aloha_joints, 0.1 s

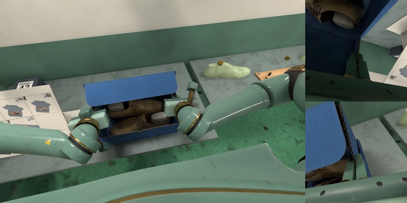R joints 62 42 -109 133 30 -115 147, 390 -162 205, 83 -5 -56, -9 -100 -5, 3. L joints 67 38 -115 132 35 -118 154, 392 149 204, 83 4 -56, -9 99 -5, 3. Torso joints 496. Base. Head -12 57. Camera 91 -14 670, 53 -11 -84, -20 -98 0
[1.178, 0.660, -2.000, 2.304, 0.615, -2.058, 2.688, 0.03, 1.078, 0.742, -1.903, 2.325, 0.524, -2.007, 2.566, 0.03, 0.496, 0.000, 0.000, 0.000, -0.202, 1.000]

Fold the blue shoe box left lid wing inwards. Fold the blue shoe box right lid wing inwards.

[1.098, 0.658, -2.009, 2.267, 0.500, -2.070, 2.700, 0.04, 1.039, 0.735, -1.944, 2.293, 0.427, -2.006, 2.601, 0.03, 0.497, 0.000, 0.000, 0.000, -0.205, 0.998]
